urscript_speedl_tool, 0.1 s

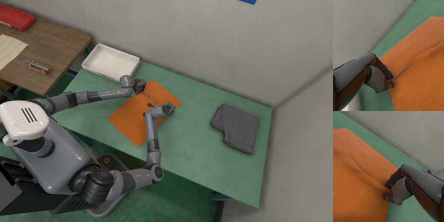R 86 1143 551, -1 100 1, 67 0 75, 5, tips 16 30 124, 24 53 125, 6 52 125, -13 47 121. L -98 1143 723, 0 100 0, -67 0 -75, 4, tips 17 -31 124, 24 -51 125, 6 -54 125, -13 -48 121. Base. Camera 1162, 7 90 44, 100 -8 0

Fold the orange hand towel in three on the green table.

speedl(in_tool([0.002, -0.004, -0.004, 0.00, 0.00, 0.00]), a=5) # right
rq_move(255) # right
set_thumb([0.010, 0.106, -0.032]) # right
set_index([-0.009, -0.055, -0.014]) # right
set_middle([0.000, -0.021, -0.010]) # right
set_ring([0.000, 0.000, 0.000]) # right
speedl(in_tool([0.000, 0.000, 0.000, 0.00, 0.00, 0.00]), a=5) # left
rq_move(255) # left
set_thumb([0.020, -0.099, -0.050]) # left
set_index([0.000, 0.060, -0.029]) # left
set_middle([0.000, 0.032, -0.020]) # left
set_ring([0.000, 0.000, 0.000]) # left
set_base([0.000, 0.000, 0.00])
